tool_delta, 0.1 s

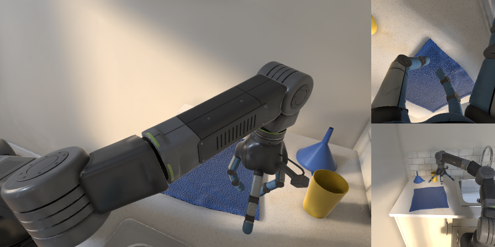R 170 430 373, 0 100 0, -96 0 29, 24, tips 0 -20 146, 114 0 129, 0 20 147, -114 0 129. Camera 1414, 3 57 82, 100 -5 0

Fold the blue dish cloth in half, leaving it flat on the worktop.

R507490523500500500501t500499500i500500500m500500500r500500500
